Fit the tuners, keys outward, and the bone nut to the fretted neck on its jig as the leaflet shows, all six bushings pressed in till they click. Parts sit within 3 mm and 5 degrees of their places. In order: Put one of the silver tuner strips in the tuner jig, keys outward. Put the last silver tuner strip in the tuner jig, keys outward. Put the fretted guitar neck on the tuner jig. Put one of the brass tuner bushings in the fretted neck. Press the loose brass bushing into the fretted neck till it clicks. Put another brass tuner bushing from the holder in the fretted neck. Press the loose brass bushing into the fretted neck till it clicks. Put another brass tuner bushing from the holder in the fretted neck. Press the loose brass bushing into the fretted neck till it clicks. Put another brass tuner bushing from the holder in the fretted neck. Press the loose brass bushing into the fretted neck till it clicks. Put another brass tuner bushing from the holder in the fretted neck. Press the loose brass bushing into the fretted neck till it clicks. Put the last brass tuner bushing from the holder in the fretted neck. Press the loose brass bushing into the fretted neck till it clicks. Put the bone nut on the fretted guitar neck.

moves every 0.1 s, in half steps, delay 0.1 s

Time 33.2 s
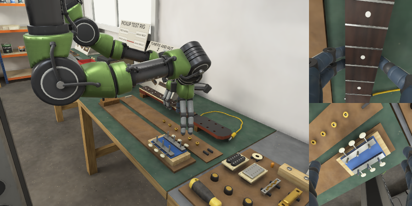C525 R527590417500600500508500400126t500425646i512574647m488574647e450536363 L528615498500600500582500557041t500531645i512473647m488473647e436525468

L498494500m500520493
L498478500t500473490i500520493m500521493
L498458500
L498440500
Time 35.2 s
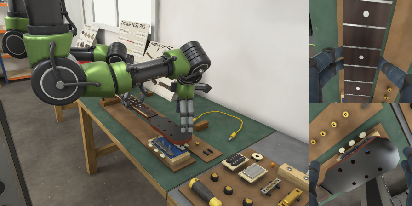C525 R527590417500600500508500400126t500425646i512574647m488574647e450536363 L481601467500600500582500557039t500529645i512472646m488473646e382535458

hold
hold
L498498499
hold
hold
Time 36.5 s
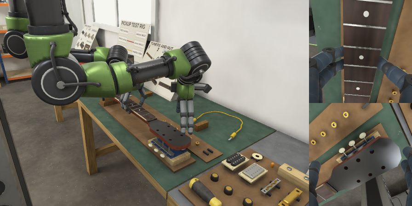C525 R527590417500600500508500400126t500425646i512574647m488574647e450536363 L481603465498600499582502557039t500529645i512472646m488473646e382535458

L501508504501502498500
L501512504
L499514502
L496514501500500500500
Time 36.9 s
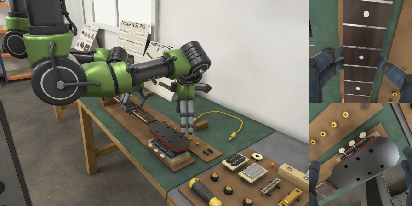C525 R527590417500600500508500400126t500425646i512574647m488574647e450536363 L482606466499600500583501556039t500529645i512472646m488473646e382535458

L498512499t500474492i500521493m500522493
L498512499
L498512499
L498510500
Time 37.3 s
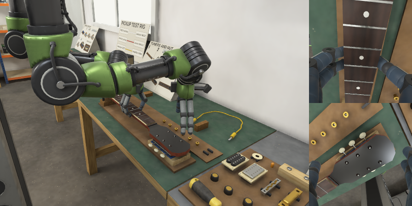C525 R527590417500600500508500400126t500425646i512574647m488574647e450536363 L482609466499600500582501557039t500529645i512472646m488473647e383535458

L500506500
L500502500
hold
hold
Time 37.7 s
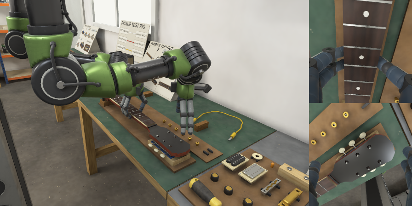C525 R527590417500600500508500400126t500425646i512574647m488574647e450536363 L482610466499600500582501557039t500529645i512472646m488473646e383535458

hold
L497500497
L497504497
L497508497
L495508497
hold
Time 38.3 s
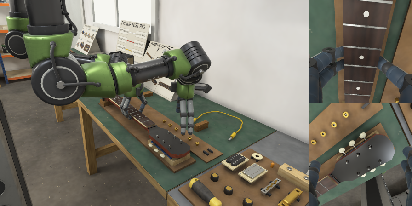C525 R527590417500600500508500400126t500425646i512574647m488574647e450536363 L482611465499600500582501557039t500529645i512472646m488473646e384535458

hold
L498498499
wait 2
L498494500
L498490500
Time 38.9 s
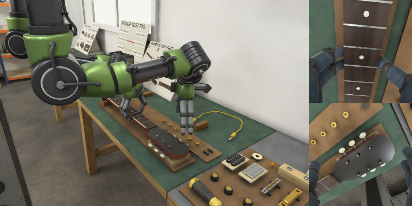C525 R527590417500600500508500400126t500425646i512574647m488574647e450536363 L481612465499600500583501556039t500529645i512472646m488473646e383535458

hold
hold
L498498500
L498500500
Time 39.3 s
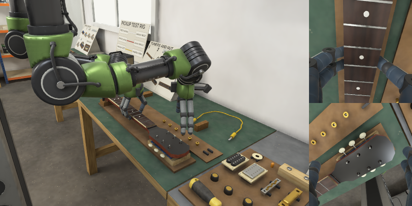C525 R527590417500600500508500400126t500425646i512574647m488574647e450536363 L481611465499600500583501556039t500529645i512472646m488473646e383535458

L498500500
hold
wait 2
L500492498502498500500
L500488498
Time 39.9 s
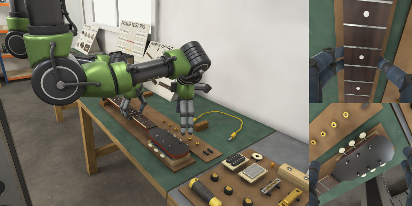C525 R527590417500600500508500400126t500425646i512574647m488574647e450536363 L481612465499600500583501556039t500529645i512472646m488473646e383535458

L500488498
hold
L498498499
L498502500
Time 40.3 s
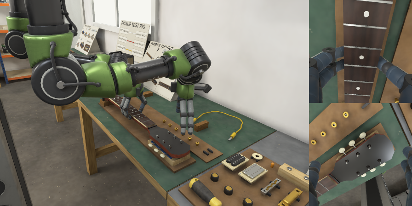C525 R527590417500600500508500400126t500425646i512574647m488574647e450536363 L482611465499600501582501557039t500529645i512472646m488473646e383535458

hold
hold
L500496498
hold
hold
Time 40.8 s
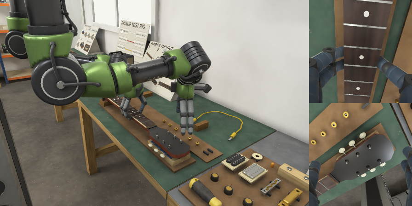C525 R527590417500600500508500400126t500425646i512574647m488574647e450536363 L482612466499600501582501557039t500529645i512472646m488473646e384535458

hold
hold
hold
L496496499
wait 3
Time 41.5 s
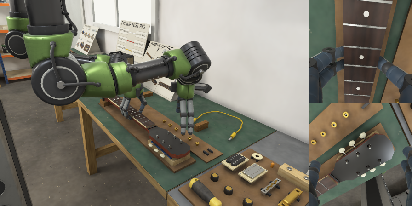C525 R527590417500600500508500400126t500425646i512574647m488574647e450536363 L481612465499600501582501557039t500529645i512472646m488473646e383535458

R502502501t500504500i500496500m500496500 L498498499t500480494i500517495m500517495
R507508504t500512500i500488500m500488500 Lt500493499i500506499m500506499
R514512507 Lt500501500i500499500m500499500
R517514510t500511499i500489499m500489499 Lt500502500i500498500m500498500
R522516513t500511500i500489500m500489500 L500498500t500503500i500497500m500497500
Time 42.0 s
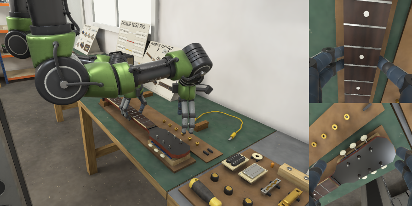C525 R529591418500600500508500400109t500436646i512562647m488562647e452536363 L481612465499600501582500557043t500531645i512471647m488471647e383535458

R526520514t500511500i500489500m500489500 L498496500t500503500i500496500m500496500
R531524517t500512500i500488500m500488500 L500478500t500511500i500489500m500488500
R533528519t500511500i500489500m500489500 L498456499t500509500m500490500
R534532521t500511500i500488500m500488500 L485436499500496500500i500493500
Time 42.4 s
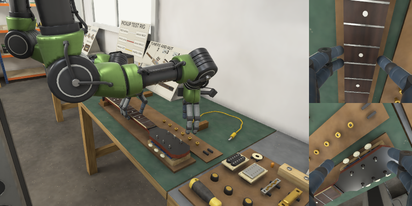C525 R534595420500600500508500400082t500450646i512549647m488549647e457536366 L482610465499600501582500557057t500538646i512464647m488464647e383535458

R534536521t500512500i500488500m500488500 L467428502500490500500
R531538519t500512500i500488500m500488500 L433438502500480500500
R529540518t500512500i500488500m500488500 L400454501500468500500
R524542513500498498500t500512500i500488500m500488500 L377466502500460500500
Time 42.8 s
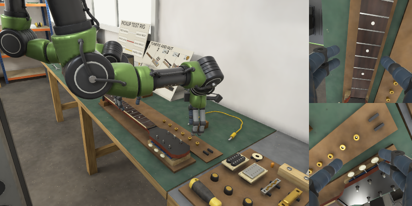C525 R540602424499600500508500400054t500464646i512535647m488535647e464535369 L475598466499600500577500563065t500542645i512459647m488459647e377535458

R518544508t500512500i500488500m500488500 L369468504500458500500
R514540505t500509500 L368472507500456500500
R509538504t500506498i500495499m500495499 L368474509500456500500
R507532504t500503500i500497500m500497500 L373474512500458500500
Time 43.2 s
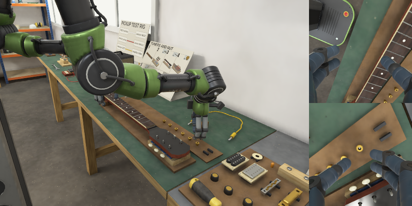C525 R544610426500600499508499400028t500477646i512522647m488522647e469534372 L452593466500600500559500581065t500542645i512459647m488459647e359529461

R505528503t500505499i500496499m500496499 L380472512500460500500
R502522501t500512496i500491497m500491497 L399476510500468500500
R502516501t500502500i500498500m500498500 L424480508500476500500
Rt500506498i500494499m500494499 L455488502500486500500
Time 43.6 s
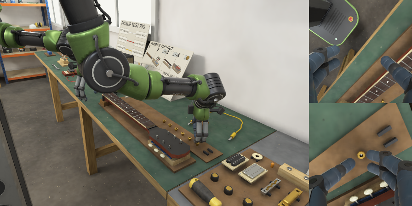C525 R545615426500600499508499400014t500486643i512516645m488516645e472533373 L433589469501600500539500592065t500542645i512459647m488459647e342520466

R500504500t500495503i500502502m500502502
Rt500496502
hold
hold
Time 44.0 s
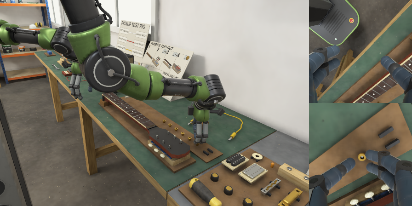C525 R545616427500600499508499400017t500482645i512517647m488517647e473533373 L429588469501600500535500594065t500542645i512459647m488459647e339517468

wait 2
L498500499
R497498497
L497500497
hold
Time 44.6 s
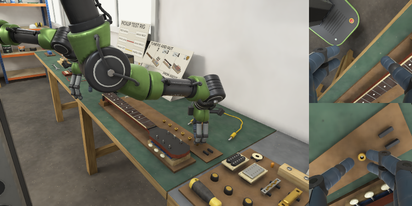C525 R545616426500600499508499400019t500481646i512517647m488517647e473533373 L429588469501600500535500594065t500542645i512459647m488459647e339518468

hold
hold
R500504500
R500510500502502500500
R502514500
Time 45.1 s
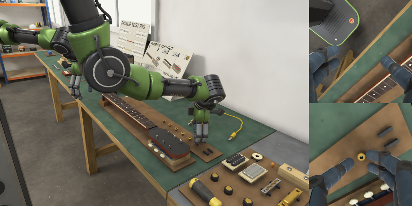C525 R545616426500600499508499400019t500481646i512517647m488517647e472533373 L429588469501600500535500594065t500542645i512459647m488459647e339517469

R502516500
R500514500500500500500
R498512500
hold
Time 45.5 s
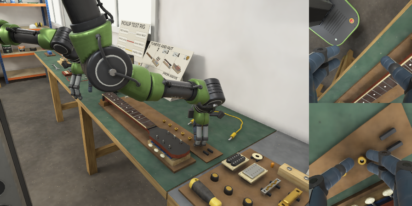C525 R545619426500600500508500400019t500481646i512517647m488517647e474533374 L429588469501600500535500594065t500542645i512459647m488459647e339517469

hold
hold
Rt500504500i500495500m500495500
Rt500505500
Rt500505500i500494500m500494500
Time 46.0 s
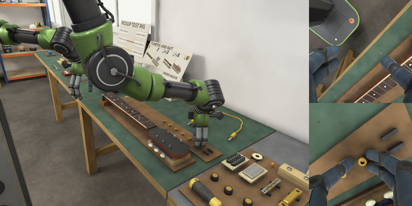C525 R545620427500600500508500400018t500482646i512517647m488517647e474532374 L429588469501600500535500594065t500542645i512459647m488459647e339517469

Rt500502499i500498499m500498499
Rt500503499i500498499m500498499
Ri500498499m500498499
hold
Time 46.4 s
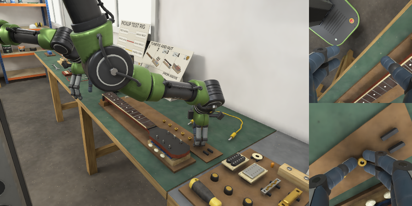C525 R545620427500600500508500400008t500487645i512512646m488512646e474532374 L429588469501600500535500594065t500542645i512459647m488459647e339517469

hold
R500486498
R500474498
R498456500
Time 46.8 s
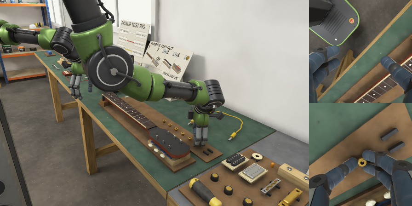C525 R545619427500600500508500400007t500487645i512512646m488511646e474533374 L429588469501600500535500594065t500542645i512459647m488459647e339517469

R494442501
R482426500
R465422498
R431440496
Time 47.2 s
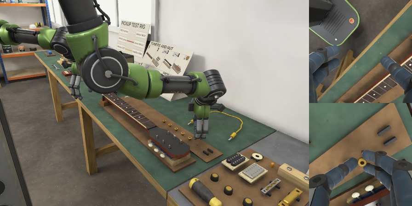C525 R545610427500600500508500400007t500487645i512512646m488511646e470534372 L429588469501600500535500594065t500542645i512459647m488459647e339517469

R402468495
R384490495
R386498496
R406500496
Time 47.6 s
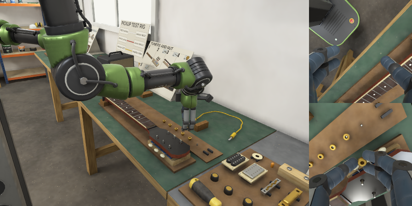C525 R530603427501600500508500400007t500487645i512512646m488511646e457536366 L429588469501600500535500594065t500542645i512459647m488459647e339517469

R431500496
R460500497
hold
hold
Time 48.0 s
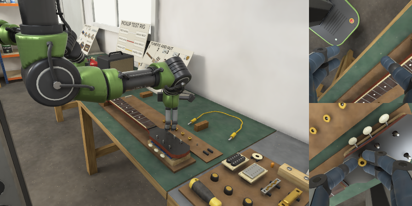C525 R516603426501600500508500400007t500487645i512512646m488511646e447536360 L428588469501600500535500594065t500542645i512459647m488459647e339517469

hold
hold
hold
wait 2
R500500500
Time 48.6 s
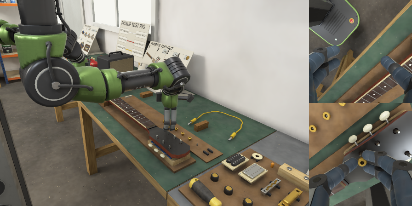C525 R516603426500600500508500400007t500487645i512512646m488511646e447536360 L428588469501600500535500594065t500542645i512459647m488459647e339517469

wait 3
R500502500500500498500
R502502501499500494500
R502502501
hold
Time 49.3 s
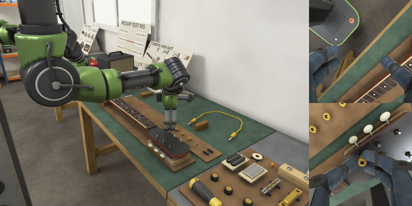C525 R516603426501600499508499400007t500487645i512512646m488511646e447536360 L428588469501600500535500594065t500542645i512459647m488459647e339517469

hold
hold
R498502499
R498504499
R498508499
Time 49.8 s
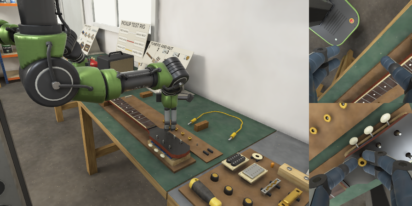C525 R517603427503600499508499400007t500487645i512512646m488511646e447536360 L429588469501600500535500594065t500542645i512459647m488459647e339517469

R500510500
R500512500
R502514500
R500512500
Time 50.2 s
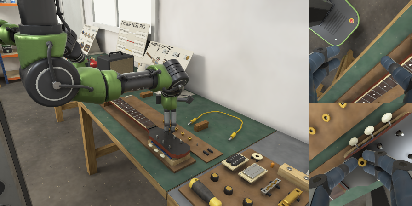C525 R517605427503600499508499400007t500487645i512512646m488511646e447536360 L428588469501600500535500594065t500542645i512459647m488459647e339517469

R502510500
hold
hold
hold
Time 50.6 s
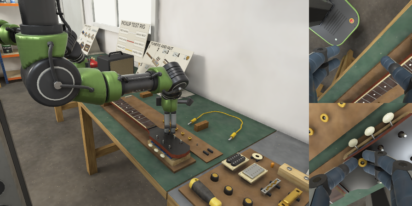C525 R517607427503600499508499400007t500487645i512511646m488511646e447536361 L428588469501600500535500594065t500542645i512459647m488459647e339517469

hold
Rt500501500i500499500m500499500
Rt500499500i500501500m500501500
Rt500497500i500503500m500502500
Rt500496500i500504500m500504500
hold
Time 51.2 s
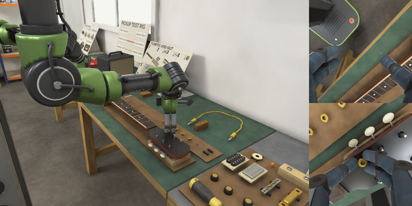C525 R517607427503600499508499400009t500486645i512512646m488512646e447536361 L428588469501600500535500594065t500542645i512459647m488459647e339517469

hold
R498500499
Rt500499500i500501500m500501500
hold
Ri500501500m500501500
